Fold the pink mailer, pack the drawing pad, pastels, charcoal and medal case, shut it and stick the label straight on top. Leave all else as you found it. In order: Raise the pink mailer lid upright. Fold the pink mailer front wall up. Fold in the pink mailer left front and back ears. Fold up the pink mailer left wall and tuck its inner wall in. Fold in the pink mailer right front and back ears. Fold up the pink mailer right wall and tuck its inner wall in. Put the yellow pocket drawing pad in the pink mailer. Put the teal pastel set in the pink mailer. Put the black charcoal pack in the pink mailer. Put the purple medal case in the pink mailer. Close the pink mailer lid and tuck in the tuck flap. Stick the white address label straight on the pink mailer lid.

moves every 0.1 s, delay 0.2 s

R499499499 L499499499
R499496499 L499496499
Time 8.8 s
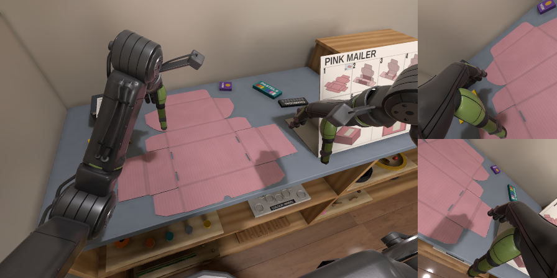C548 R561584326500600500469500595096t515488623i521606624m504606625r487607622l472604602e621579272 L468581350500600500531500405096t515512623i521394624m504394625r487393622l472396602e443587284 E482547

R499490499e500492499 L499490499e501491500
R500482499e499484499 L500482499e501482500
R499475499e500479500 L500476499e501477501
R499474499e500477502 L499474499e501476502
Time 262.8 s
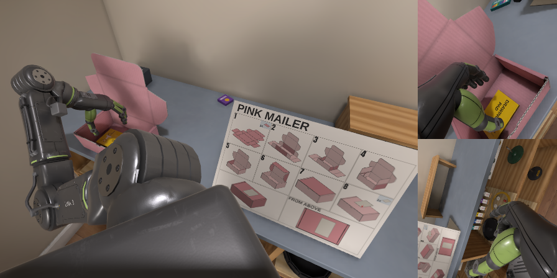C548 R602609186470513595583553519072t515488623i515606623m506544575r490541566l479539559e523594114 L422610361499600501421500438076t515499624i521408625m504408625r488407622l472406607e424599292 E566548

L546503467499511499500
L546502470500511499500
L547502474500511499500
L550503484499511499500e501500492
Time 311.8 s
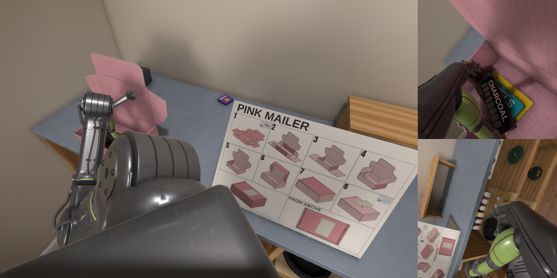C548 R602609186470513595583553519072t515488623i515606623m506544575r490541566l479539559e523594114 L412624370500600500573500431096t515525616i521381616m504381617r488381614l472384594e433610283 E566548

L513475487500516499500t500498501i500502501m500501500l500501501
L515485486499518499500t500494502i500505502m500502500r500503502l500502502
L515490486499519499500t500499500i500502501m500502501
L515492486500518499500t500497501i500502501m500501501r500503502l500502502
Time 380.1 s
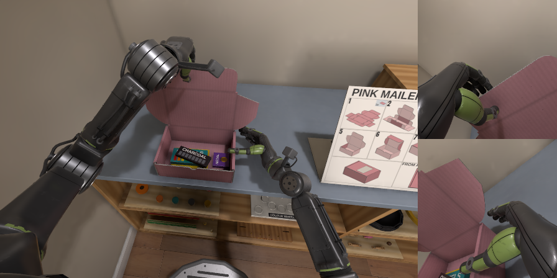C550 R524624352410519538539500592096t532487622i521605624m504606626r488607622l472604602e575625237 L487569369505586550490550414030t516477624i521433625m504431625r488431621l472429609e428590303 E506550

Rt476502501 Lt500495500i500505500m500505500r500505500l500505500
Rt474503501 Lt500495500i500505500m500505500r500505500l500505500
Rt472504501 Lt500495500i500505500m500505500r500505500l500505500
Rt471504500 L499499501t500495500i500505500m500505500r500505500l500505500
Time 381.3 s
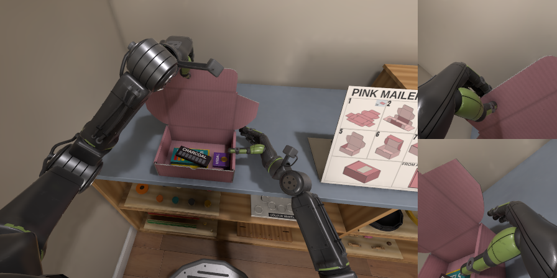C550 R525623352409519538539502592096t528486622i521605624m504606626r488607622l472604602e574625238 L487569369505586551490551414004t515467624i521448625m504448625r487449622l472442609e428590303 E506550

L498503489513500498500
L499505492513500498500t502479492m501503499
Rt471506498 L500508497513499498500
L500510500513499498500
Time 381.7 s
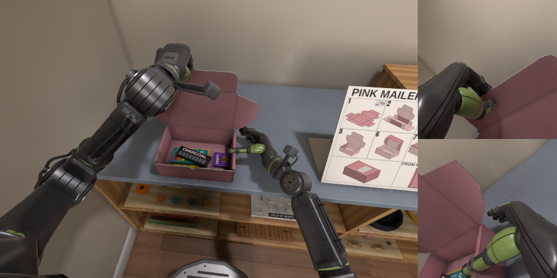C550 R525623352409519538539503592096t526487623i521605624m504606626r488607622l472604602e574625238 L486569365508576565491565425001t515464624i521448625m504448624r487449622l472442609e424595298 E506550

Rt472506498 L500513502512500499500
L500516501512500499500
L499520500511499498500e491516477
Rt473505498 L499521499511499498500t502481493r502508496
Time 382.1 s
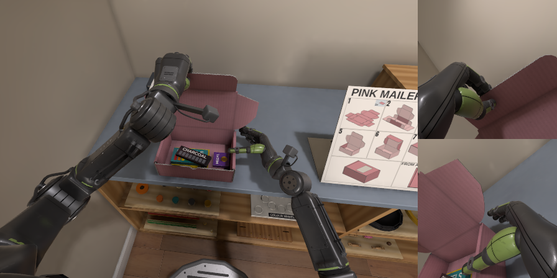C550 R525623352410519538539502592096t526487623i521605624m504606626r488607622l472604602e574625238 L486570364509561579492579439000t515463624i521448625m505448624r487448623l472442609e420602291 E506550

L499521498511499498500
Rt474505499 L500526503511499498500t502484494i499511495m500504498l499501500
L501533513513500498500
Rt475504499 L502535518511500498500
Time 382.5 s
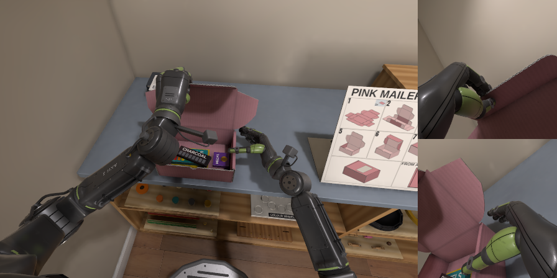C550 R525623352410519538539502592096t527487623i521605624m504606626r488607622l472604602e574625238 L486576362510546588495589455000t516461623i521448625m505447624r487448622l473444609e417608281 E506550

Rt475504499 L502531518506500499500e507508490
Rt476504499 L502525516503500499500t501482493i498509496m500502499r501505498l501501500
Rt477504499 L502523516
L502520512500500499500
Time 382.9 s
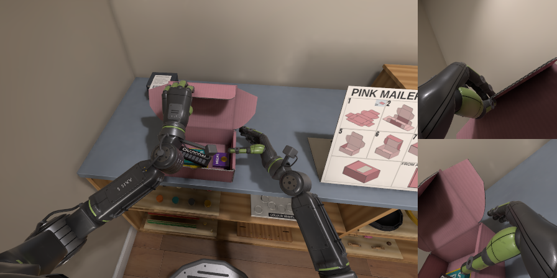C550 R525624352409519538539502592096t528487623i521605624m504606626r488607622l472604602e574625238 L487587368511532594496595469000t516463624i522449625m504448623r488450621l472444609e419614273 E506550

L501514506
Rt478504500 L500504498496501500500
Rt479504500 L498493488494501500500
Rt480504500 L497486481492500500500
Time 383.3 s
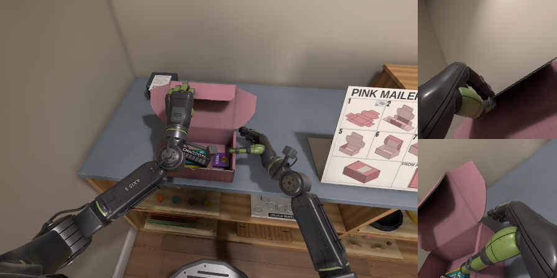C550 R525624352409519538539502592096t529487623i521605624m504606626r488607622l472604602e574625238 L487591371510529595497596471001t515463624i520448625m504446624r487448622l473445609e421615273 E506550

Rt481504500 L497484480492500500500
L497484481492500500500e490494503
Rt482503500 L497485481491500501500
Rt483504500 L497485481491500501500i500510496r501507497
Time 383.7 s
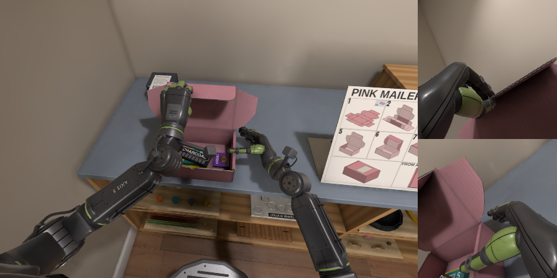C550 R525624352409519538539502592096t530488623i521605624m504606626r488607622l472604602e575625238 L486584363511537592496593463000t515462624i520448625m504448624r487449622l473445609e418614271 E506550

Rt483504501 L497485482492500501500
Rt484504501 L498489486493500500500t501491497i500505498m500501499r501503498
Rt485504501 L499495493t499500500i499500500m500499500r500499500
Lt500502500i499497500m500498500r500497500l500498500
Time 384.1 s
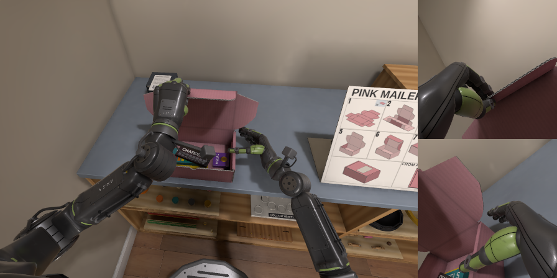C550 R524624352409520538539501592096t532488622i521605624m504606626r488607622l472604602e575625238 L485578354510548587494588452000t515462624i520449625m504448623r487450622l473445609e415612274 E506550

Lt500504500i499496500m500496500r500496500l500495500
Lt500510500i500486501m500489501r499482501l500488500
Rt479503501 Lt500521500i501476500m500480501r500474500l499483501
Rt480502501 Lt500519500i501478500m500483501l500481500
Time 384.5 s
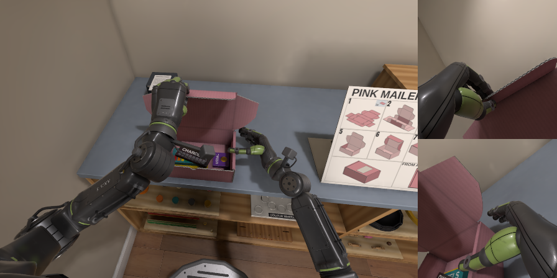C550 R525624352410520538539501592096t534490622i521605624m504606626r488607622l472604602e575625238 L485578353510550586495587450006t515466624i519445625m504445623r487445622l473441609e415611274 E506550

Rt481502500 Lm500485501r501488499l500487500
L500500501l500491499
hold
Rt481502501
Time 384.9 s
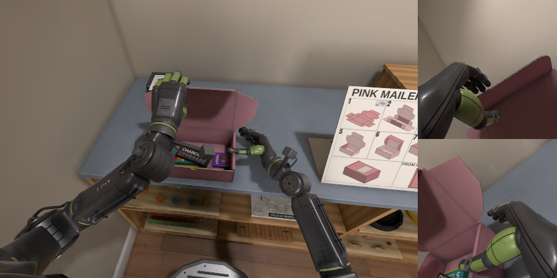C550 R525624352410520538539501592096t533490622i521605624m504606626r488607622l472604602e575625238 L485578353510550586495587450049t515486624i520421625m504423625r488420622l473420609e415611274 E506550

R500507498t483502502 Li501500500m500499500
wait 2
Rt482502501
Rt481502501
Rt480502501
hold
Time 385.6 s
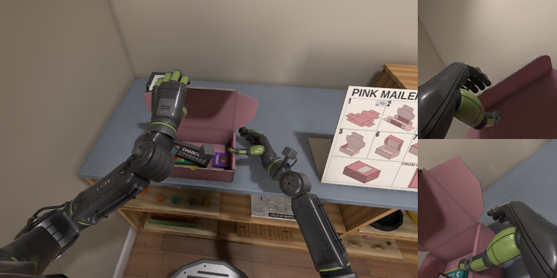C550 R525624352410520538539501592096t533490622i521605624m504606626r488607622l472604602e575625238 L485578353510550586495587450052t515487624i521420625m504420625r488419622l473417609e415611274 E506550

Rt479502501
Rt478502501
hold
Rt477503501
hold
hold
Rt477503500
Rt476504500
Rt476504500
hold
hold
Rt476503500
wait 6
Rt475504500
hold
hold
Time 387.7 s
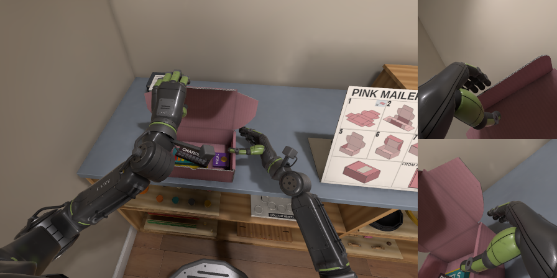C550 R525624352409519538539502592096t530490623i521605624m504606626r488607622l472604602e575625238 L485578353510550586495587450052t515487624i521420625m504420625r488419622l473417609e415611274 E506550

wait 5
Le505505496
Le516515487
Le525521480
Le529521478
Le532518477
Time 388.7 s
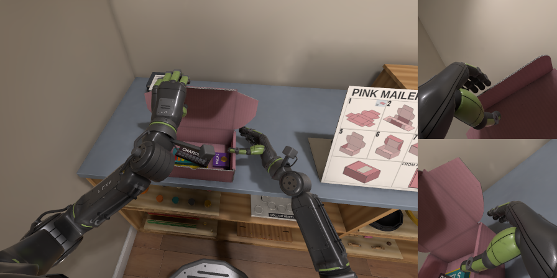C550 R525624352409519538539502592096t530490623i521605624m504606626r488607622l472604602e575625238 L485578353511550586495587450052t515487624i521420625m504420625r488419622l473417609e419614272 E506550

Le534516477
Le533513479
hold
hold
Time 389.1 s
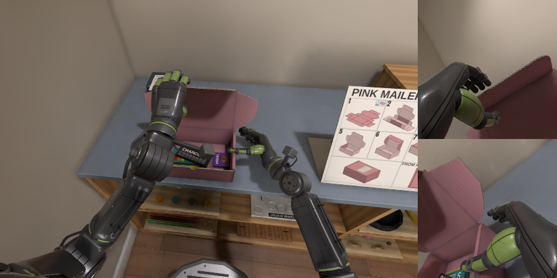C550 R525624352409519538539502592096t530490623i521605624m504606626r488607622l472604602e575625238 L485578353511550586495587450052t515487624i521420625m504420625r488419622l473417609e432623262 E506550

hold
Le504501498
hold
hold
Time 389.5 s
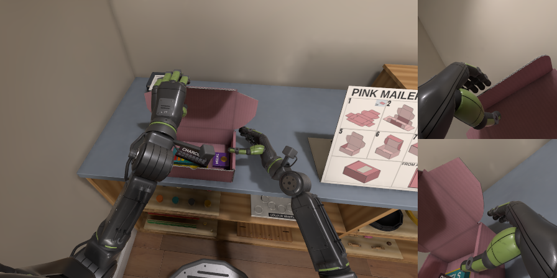C550 R525624352410519538539502592096t530490623i521605624m504606626r488607622l472604602e574625238 L485578353510550586495587450052t515487624i521420625m504420625r488419622l473417609e437624259 E506550

hold
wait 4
L499498499t500501500i500499500m500499500r500499500l500499500
L496488490498499501500t500505500i500494500m500495500r500495500l500495500e489495511
L492480482496499500500t500506500m500494500r500494500e486492518
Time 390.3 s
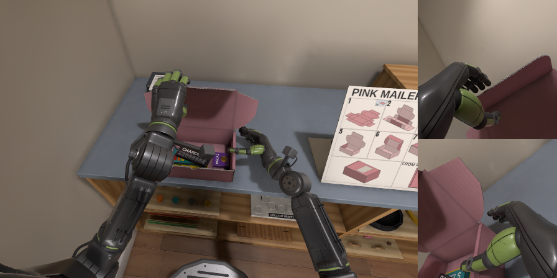C550 R525624352410519538539502592096t530490623i521605624m504606626r488607622l472604602e574625238 L485577353510550586495587450052t515487624i521420625m504420625r488419622l473417609e438624259 E506550

L485487492493501494500t500506500i500494500m500494500r500494500l500495500e485493513
L480500506491504488500t500505500i500496500m500496500r500496500l500496500
L477506511490506486500t500505500i500495500m500496500r500496500l500496499
L476507508490506485500t500505500i500495500m500495500r500495500l500497499
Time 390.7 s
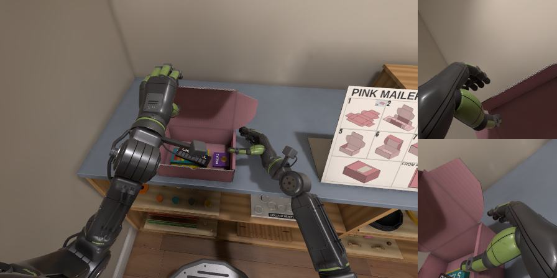C550 R525624352410519538539502592096t530490623i521605624m504606626r488607622l472604602e574625238 L480572349514555582499583444065t515493624i521413625m504413625r488412622l473410609e432622264 E506550

L476506504490505485500t500504500i500496500m500495500r500495500l500496499
L476506501490505486500t500505500i500495500m500495500r500495500l499495498
L476506497490505486500m500496500r500496500
L475506494490505485500t500505500i500495500m500495500r500495500l499495498
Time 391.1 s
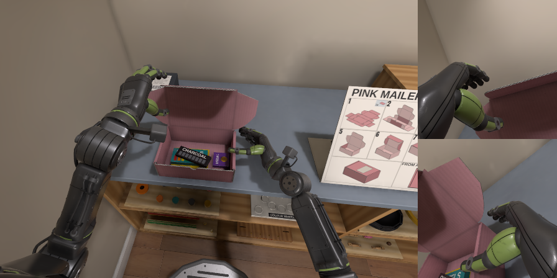C550 R525624352409519538539502592096t530490623i521605624m504606626r488607622l472604602e575625238 L470576350535561571512572432077t515499624i521407625m504407625r488407622l473407608e422620262 E506550

L475507490490505485500l500496498
L477507488491505487500
L486504493495503492500
L496501499498501497500
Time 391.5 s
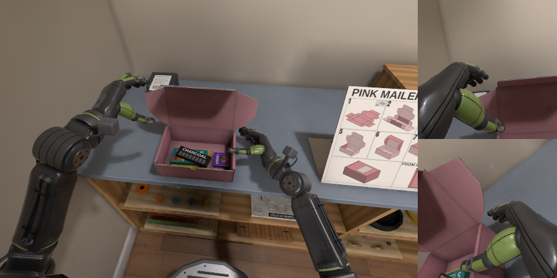C550 R525624352409519538539502592096t530490623i521605624m504606626r488607622l472604602e575625238 L460578346554561558521557421088t515505624i521401625m504402625r487401622l472402606e410616254 E506550

hold
hold
hold
hold
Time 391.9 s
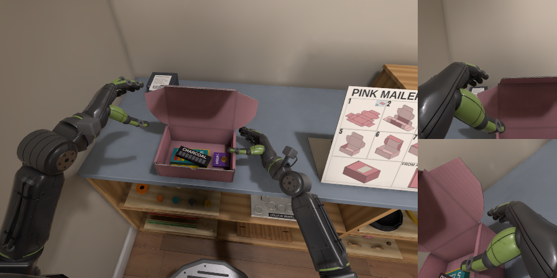C550 R525624352409519538539502592096t530490623i521605624m504606626r488607622l472604602e575625238 L457579344558560555522554419088t515505624i521401625m504402625r487401622l473403606e406615249 E506550

L501501502
L502501502
L502501502
hold
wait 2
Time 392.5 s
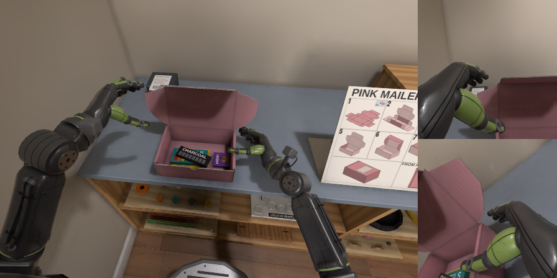C550 R525624352409519538539502592096t530490623i521605624m504606626r488607622l472604602e575625238 L458579345558560555522554419088t515505624i521401625m504402625r487401622l473403606e406615250 E506550

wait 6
L493509506495501494500t500503500i500498500m500497500r500497500l499496498
L484518511491503488500t500505500i500495500m500495500r500495500l499494497
L481521513489504485500
L481522513489503485500t500504499i500496499m500495500r500495500l500495497
L482522513489503485500
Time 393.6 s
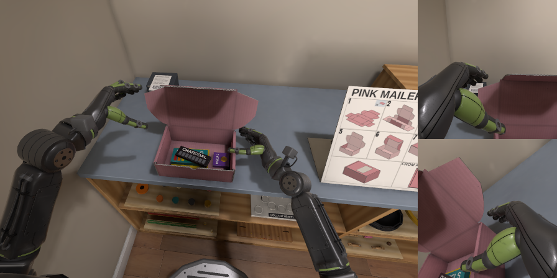C550 R525624352409519538539502592096t530490623i521605624m504606626r488607622l472604602e575625238 L454583347564558550525546415094t515508624i522399625m504399625r487398622l472400605e404614248 E506550

L484521513490504486500
L492519516491505487500l499498499
L501517519491506487500
L506516520492507487500
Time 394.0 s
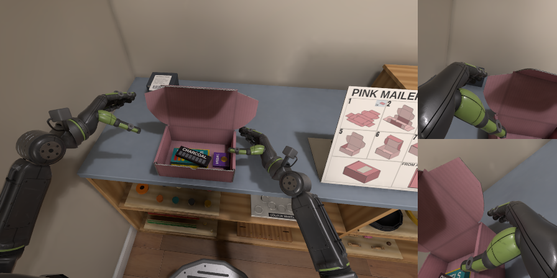C550 R525624352409519538539502592096t530490623i521605624m504606626r488607622l472604602e575625238 L447592351579549537528526407096t515512623i522395624m504394626r487393622l473398603e399610245 E506550

L506517521492507488500
L505517521492506488500
L505515520493506489500
L504509513495504493500
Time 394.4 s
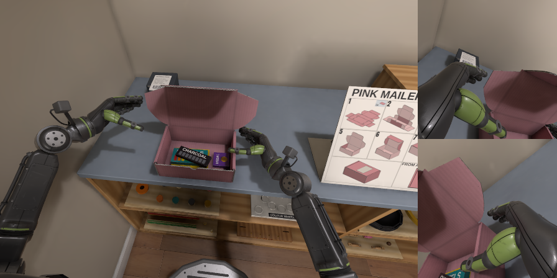C550 R525624352409520538539502592096t530490623i521605624m504606626r488607622l472604602e575625238 L448599359591535523521509403096t515512623i522395624m504394625r487393622l472395602e400610254 E506550

hold
hold
hold
hold
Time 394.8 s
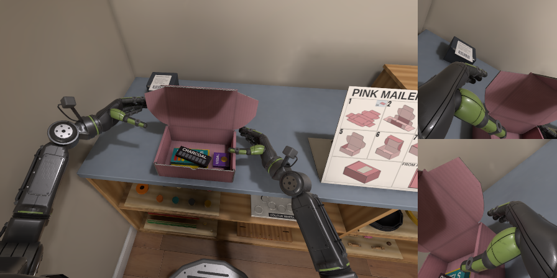C550 R525624352409519538539502592096t530490623i521605624m504606626r488607622l472604602e575625238 L449603364596526515515499401096t515512623i522395624m504394625r487393622l472395602e404611260 E506550

hold
hold
hold
hold
hold
hold
hold
hold
hold
hold
Rt476504500
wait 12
Rt477504500
hold
hold
hold
hold
hold
hold
R500512499
R500515498 L503501500
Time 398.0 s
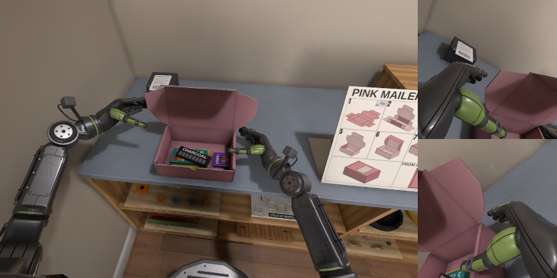C550 R525624352409519538539502592096t530490623i521605624m504606626r488607622l472604602e575625238 L449603364595526515516499401096t515512623i522395624m504394625r487393622l472395602e404611260 E506550

R500515498 L514504496500499500500
L523506491500498500500
Rt473504500 L515503481500498500500
L502498471
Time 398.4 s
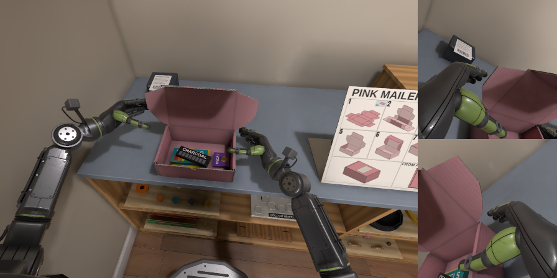C550 R525625352409519538539502592096t533490622i521605624m504606626r488607622l472604602e576625238 L453604362595526516517500401096t515512623i522395624m504394625r487393622l472395602e405612259 E506550

L500497468
L505497471i499501500
L511497475
L517497480
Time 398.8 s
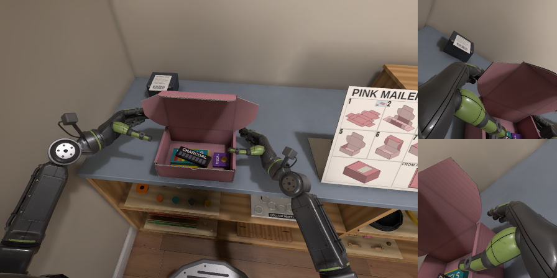C550 R525625352409519538539502592096t534490622i521605624m504606626r488607622l472604602e575625238 L455604350595526518519500402096t515512623i521393624m504394625r487393622l472395602e403613247 E506550

L522497486i501503501
L527497492
Rt472503500 L529498499i501504502
L530498504i501504502
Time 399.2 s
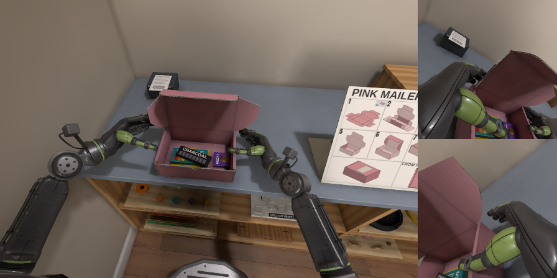C550 R525625352409519538539502592096t534490622i521605624m504606626r488607622l472604602e576625238 L462603342595526518519500402096t515512623i520392623m504393625r487393622l472395602e403614240 E506550

L531500510i501504501
L529501514
L518501510i500499500m501502500
L504500504i500497500
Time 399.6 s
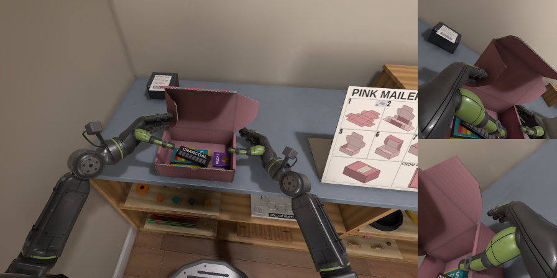C550 R525625352409519538539502592096t534490622i521605624m504606626r488607622l472604602e576625238 L474602344595526518519500402096t515512623i521397625m503393625r487393622l472395602e409618244 E506550

Rt471504500 L483499495
L465499490
L458501496m500499500
L462502505m500499500
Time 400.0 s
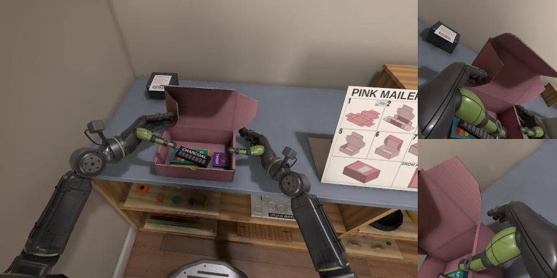C550 R525625352409519538539502592096t534490622i521605624m504606626r488607622l472604602e575625238 L471602343595526518518500402096t515512623i521396625m504395625r487393622l472395602e409618245 E506550

L477502507
hold
L501500502
hold
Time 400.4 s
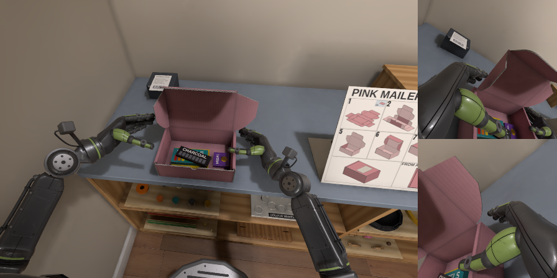C550 R525625352409519538539502592096t534490622i521605624m504606626r488607622l472604602e575625238 L458602343595526517518500402096t515512623i521396625m504394625r487393622l472395602e400612241 E506550

hold
Rt471504500
Rt470504500
hold
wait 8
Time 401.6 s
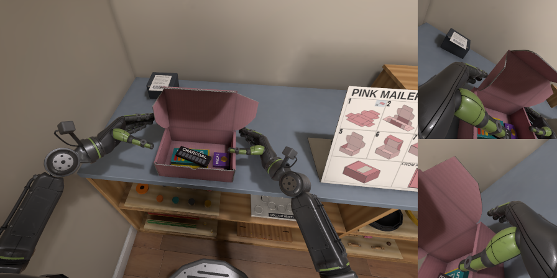C550 R525625352409519538539503592096t533489623i521605624m504606626r488607622l472604602e575625238 L458602344595526517518500402096t515512623i521396625m504394625r487393622l472395602e400612241 E506550

hold
R495492500502498497500 L496509511500500499500
R494474501502497497500t473505500 L491518522500500497500
R508475501 L490520526501499496500
R525484499503499499500t491502499 L492520524501499497500
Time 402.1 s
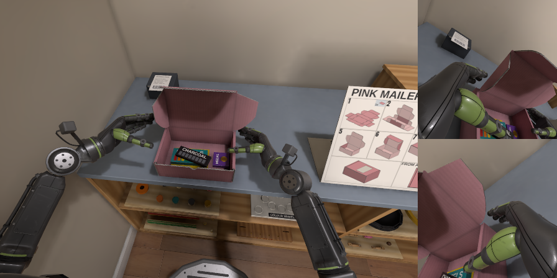C550 R523621352409521536537503593096t517491624i521605624m504606626r488607622l472604602e574625238 L456605347595525517518499402096t515512623i521396625m504394625r487393622l472395602e401612242 E506550

R532487497502497499500t502497500 L507520520
R532487497501494498500t506495501 L523519515
R531487498500493498500t507496501 L525514508
R528486500500493498500t507498500 L518510502
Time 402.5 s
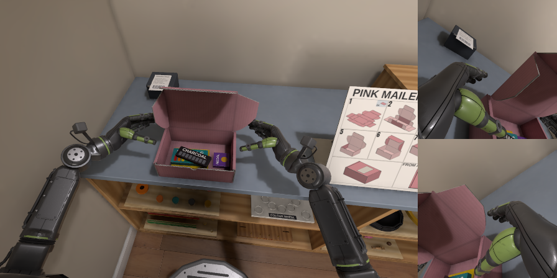C550 R533614351408522533534500594096t507491623i521605624m504606626r488607622l472604602e582623239 L457614356596521518518500402096t515512623i521396625m504394625r487393622l472395602e407616248 E506550

R509481506500494498500 L509511499
R491477512499496498500 L503516498
R489485509499498499500 L500519499
R496495503 L499519499
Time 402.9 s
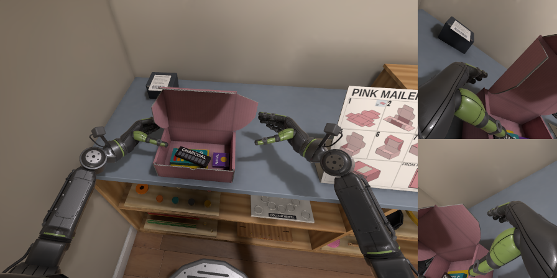C550 R540607352406525524525499597096t515489623i521605624m504606626r488607622l472604602e594616244 L463620357596521518519500402096t516512623i521396625m504394625r487393622l472395602e412618250 E506550

L500515498
Lt483499500
R500500500 Lt479499500
Lt476500500
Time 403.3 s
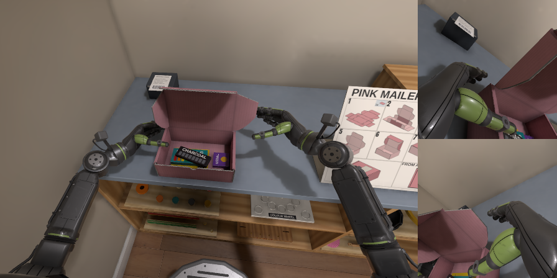C550 R538605354406526523524500597096t515488623i521605624m504606626r488607622l472604602e594615249 L463624358596520518519498402096t533513622i521396625m504394625r487393622l472395602e414619251 E506550

Lt473500499
Lt471500499
L502509498t469498498
Lt468498498
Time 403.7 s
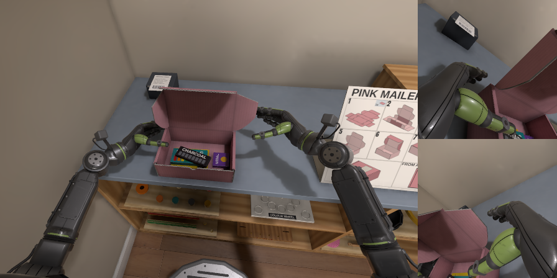C550 R538605354406526523524500597096t515488623i521605624m504606626r488607622l472604602e594615248 L463623358596520518519497402096t530513623i521396625m504394625r487393622l472395602e414619251 E506550

Lt467497497
hold
hold
Lt472496498
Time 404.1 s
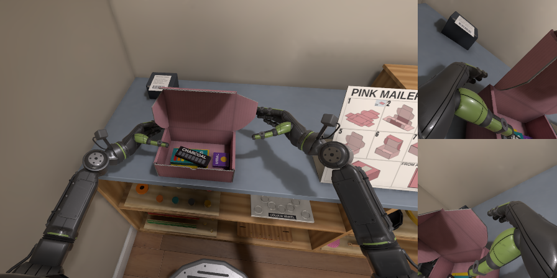C550 R538604354406526523524500597096t515488623i521605624m504606626r488607622l472604602e594615249 L463623358596520518519497402096t526514623i521396625m504394625r487393622l472395602e414619251 E506550

hold
hold
Lt473496498
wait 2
Lt474497498
hold
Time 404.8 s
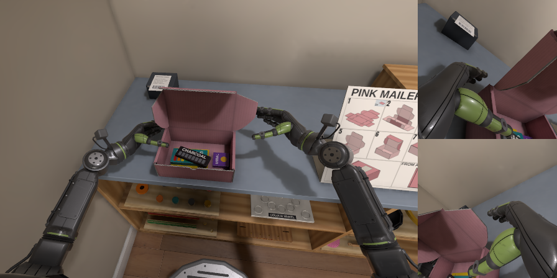C550 R538604354406526523524500597096t515488623i521605624m504606626r488607622l472604602e594615248 L463623358596521518519497402096t526514623i521396625m504394625r487393622l472395602e413619251 E506550

Lt475497498
hold
Lt475496499
hold
Lt476496499
Lt476497499
hold
L501512498t477497499
L501516498t477497499
R495500500 L501518498t477497499
